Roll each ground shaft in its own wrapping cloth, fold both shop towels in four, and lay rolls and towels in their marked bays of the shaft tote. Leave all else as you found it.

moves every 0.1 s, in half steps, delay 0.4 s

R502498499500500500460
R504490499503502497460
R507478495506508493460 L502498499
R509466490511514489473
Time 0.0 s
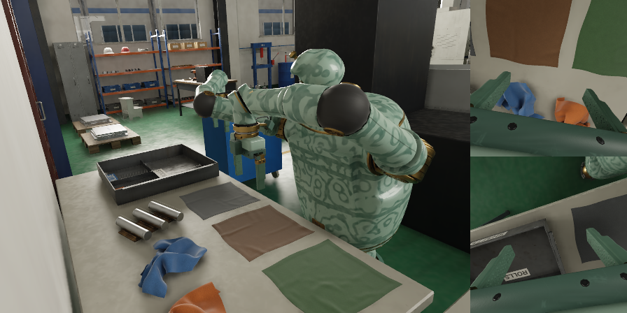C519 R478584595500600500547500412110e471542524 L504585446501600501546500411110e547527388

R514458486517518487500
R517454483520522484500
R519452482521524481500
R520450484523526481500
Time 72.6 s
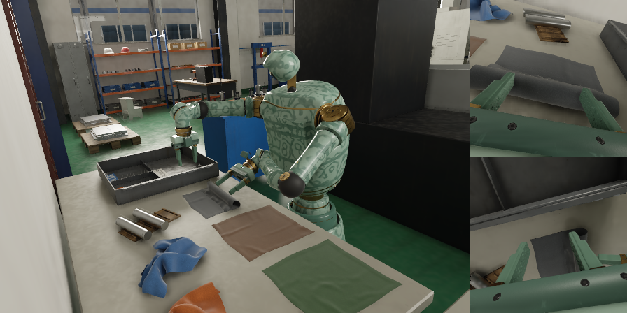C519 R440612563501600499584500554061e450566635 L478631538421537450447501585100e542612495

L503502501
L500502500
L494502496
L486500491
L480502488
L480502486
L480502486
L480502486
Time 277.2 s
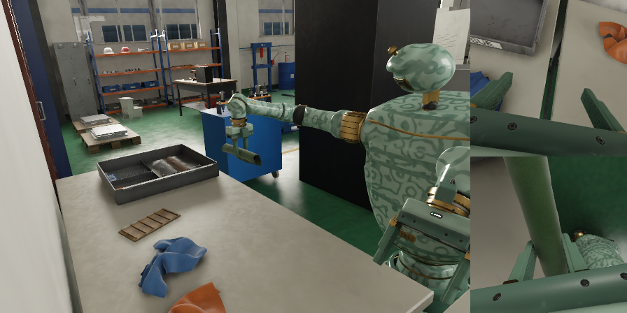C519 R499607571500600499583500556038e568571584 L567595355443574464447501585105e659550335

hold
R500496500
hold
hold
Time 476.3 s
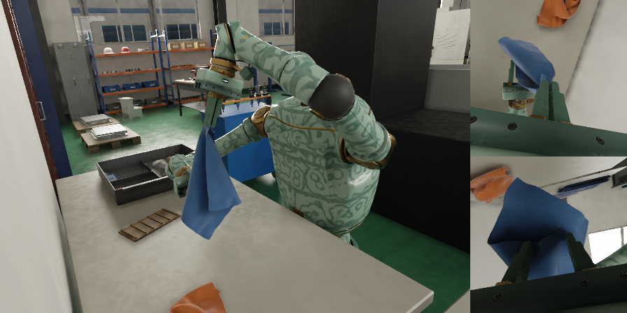C519 R475599447553517417584501554050e457605563 L480543439469593480421463451003e548524408

hold
hold
hold
hold
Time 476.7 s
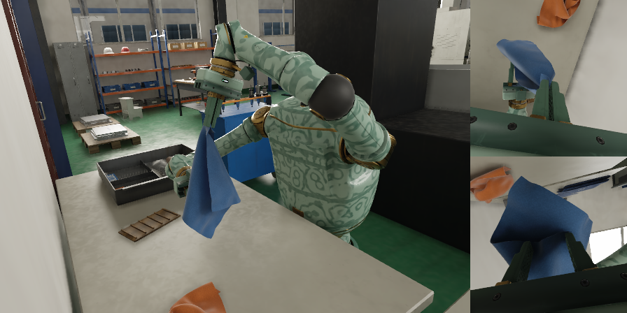C519 R475599447553517417584501554050e457605563 L480543439469593480421463451003e548524408

hold
hold
hold
hold
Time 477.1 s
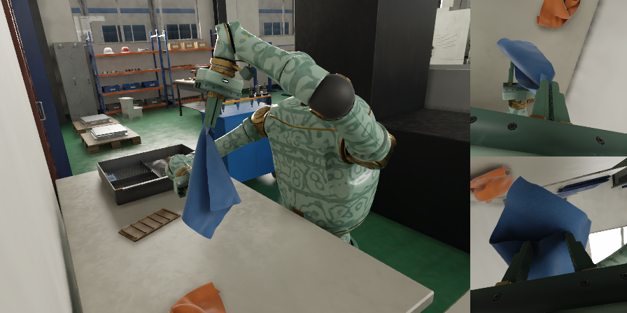C519 R475599447553517417584501554050e457605563 L480543439469593480421463451003e548524408

R495498510500502500486 L503498501500496500500
R491496521 L503498501501492502500
R484496530500502500500 L501498502503488503500
R481496535497502499500 L500500500503486503500
R481496535497504499500 L502500499503482503500
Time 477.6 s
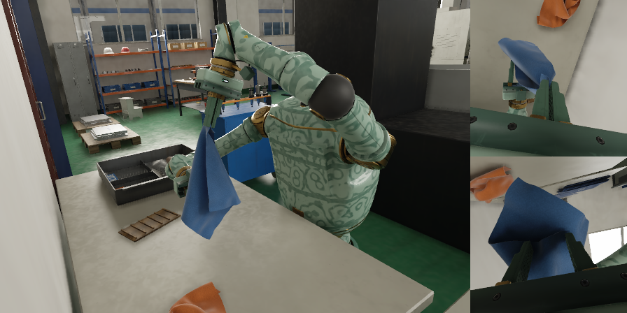C519 R475599447553517417584501554050e457605563 L480543439469593480421463450003e548524408

R484496532500504500500 L503498501503480503500
R488496524500504500500 L503498501503478503500
R492498518 L502498499504476505500
R493500516 L500498500504476505500
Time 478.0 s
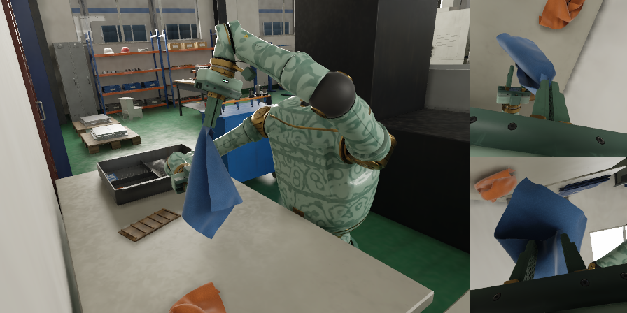C519 R471599453551516416586501552036e458605569 L480543439470593479427463443003e548523409

R492498514497502499500 L501498502504476505500
R494498513 L501498502504476505500
R496498512500502500500 L503500501504476505500
R497500510500502500500 L502500499504476505500
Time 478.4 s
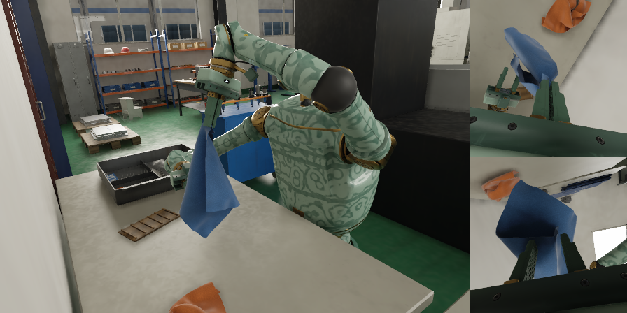C519 R469598458549516414587501550036e459604574 L481543439471593476438463430003e550521410

R497498508 L502498499504474505500
R498498505500502500500 L501498502504474505500
R498498505500502500500 L501498502503476503500
L503498501503476503500
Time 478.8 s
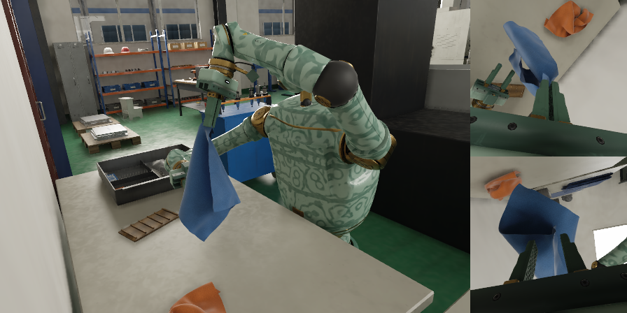C519 R467598461548515413588501548036e459604577 L481543439472593474453463420003e551518412

R499498503 L502498499504476505500
R499498503498502501500 L502500499504476505500
L503500501506476504500
R501500504 L501498502504474505500
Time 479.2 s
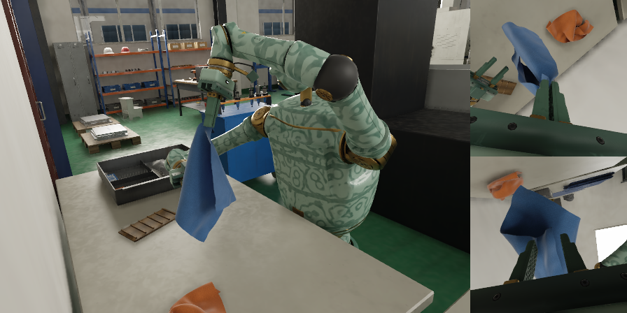C519 R467598462547515413588500547036e460604579 L480543439475593472469465412003e551516415

R501500504 L501496502504474505500
L503498501504476505500
R501498502499502498500 L502498499504476505500
L502498499504478505500e498496507
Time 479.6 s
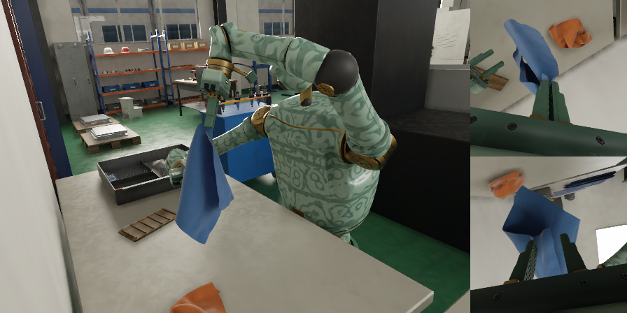C519 R466598462546514412589501546036e460604579 L481543439477593471487467406003e552513417

L501500502503482503500
R500500500 L501500502503486503500
L500498500501490502500
L502498499
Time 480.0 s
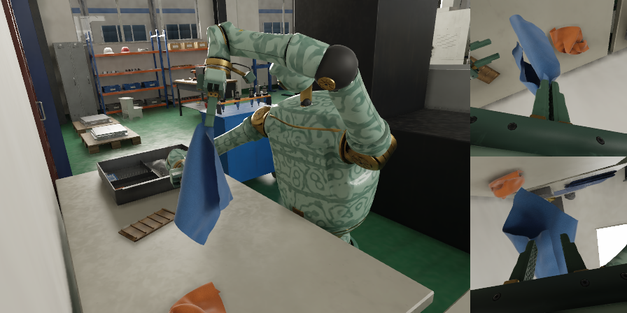C519 R466598463545514412589501546036e460605580 L481543438479593469505470405003e553511420

L502498499500498500500
hold
hold
hold
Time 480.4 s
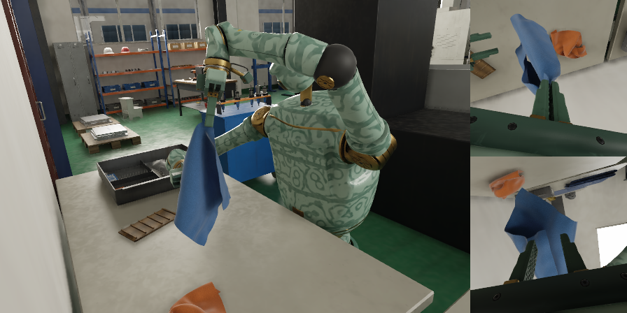C519 R466598463545514412589501546036e460605580 L481543439481593469514471405003e553510421

hold
hold
hold
hold
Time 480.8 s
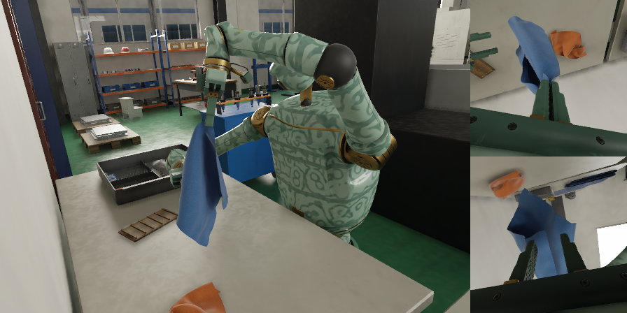C519 R466598463545514412589501546036e460605580 L481543438481593469515471405003e553510421

hold
hold
hold
hold
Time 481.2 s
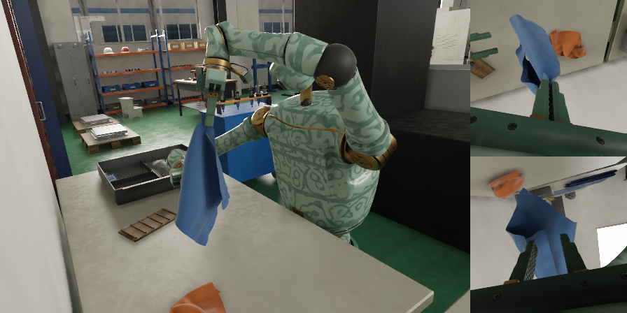C519 R466598463545514412589501546036e460605580 L481543439481593469515471405003e553510421

hold
hold
hold
hold
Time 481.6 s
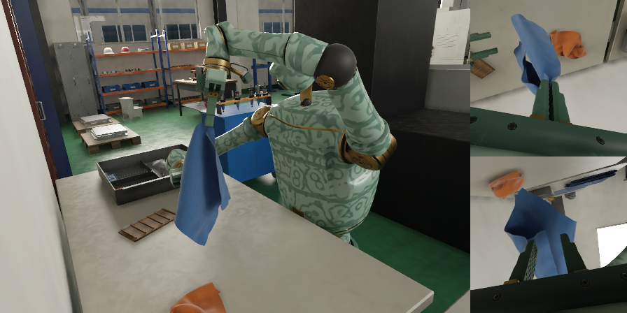C519 R466598463545514412589501546036e460605580 L481543439481593469515471405003e553510421

hold
hold
hold
hold
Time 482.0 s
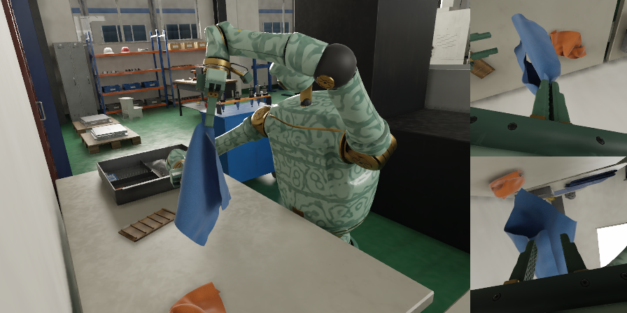C519 R466598463545514412589501546036e460605580 L481543439481593469515471405003e553510421

hold
hold
hold
hold
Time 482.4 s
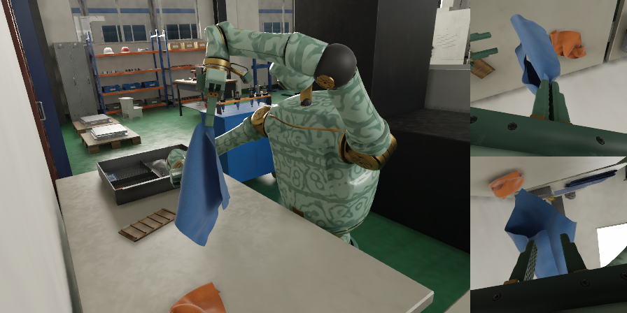C519 R466598463545514412589501546036e460605580 L481543439481593469515471405003e553510421

hold
hold
hold
L502500499497504499500
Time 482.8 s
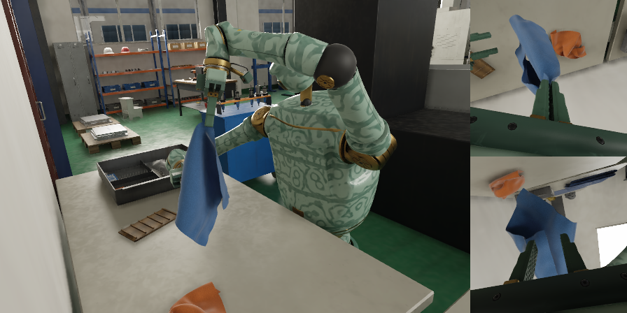C519 R466598463545514412589501546036e460605580 L481543439481593469515471405003e553510421

L502498499492510497500
L501498497488516496500
L501496497484518493500
L500496496484520491500
L500496496482524492500
L500496496480526493500
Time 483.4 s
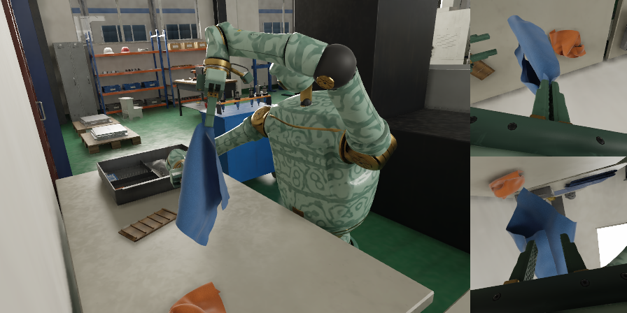C519 R466598463545514412589501546036e460605580 L481543438481593467511469406003e552510421

L502496495480524493500
L502496495481524490500
L502496495481524490500
L500496496481524490500
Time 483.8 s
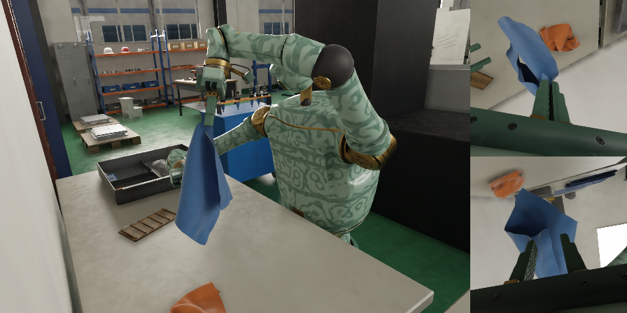C519 R466598463545514412589501546036e460605580 L480542437480589460495458409003e551511422

L500496494480524493500
L500496496480524493500
L502496495482524492500
L502498495481524490500
